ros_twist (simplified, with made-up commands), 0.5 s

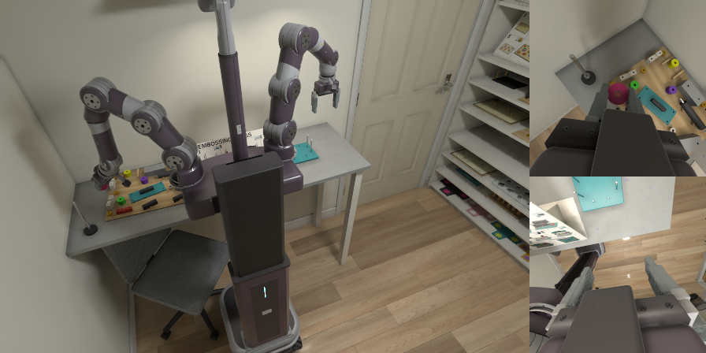R 230 -470 387, 0 0 -100, 0 -100 0, 94. L 291 536 226, 47 43 -77, 68 -73 1, 33. Base. Camera -912 182 1094, 73 -22 -65, -33 -94 -5

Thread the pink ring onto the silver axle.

right_twist: {linear: {x: 0.000, y: 0.000, z: 0.000}, angular: {x: 0.00, y: 0.00, z: 0.00}}
right_gripper: {position: 0.094}
left_twist: {linear: {x: -0.047, y: 0.149, z: 0.028}, angular: {x: 0.00, y: -0.01, z: 0.52}}
left_gripper: {position: 0.000}
cmd_vel: {linear: {x: 0.000, y: 0.000}, angular: {z: 0.000}}
